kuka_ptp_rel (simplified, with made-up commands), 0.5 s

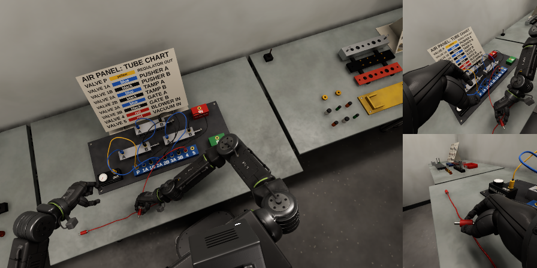R joints 58 13 -108 93 3 -21 119, 370 181 59, -32 63 -70, 87 49 4, 3, tips 13 29 105, 15 51 106, 5 38 53, -8 35 48, -18 34 43. L joints 103 78 -90 117 117 -61 10, 431 218 380, -24 -35 -91, -82 57 0, 14, tips 13 -21 104, 13 -58 105, 5 -37 62, -8 -34 56, -18 -33 50. Torso joints 848. Base. Camera 157 -1 1220, 29 -19 -94, -56 -83 -1

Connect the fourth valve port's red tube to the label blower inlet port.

R: PTP_REL {A1 29.77, A2 3.00, A3 -19.17, A4 6.16, A5 7.94, A6 34.12, A7 -1.53}
R: GRIP(0.0)
L: PTP_REL {A1 0.04, A2 0.15, A3 0.05, A4 0.11, A5 0.05, A6 -0.05, A7 -0.01}
L: GRIP(14.0)
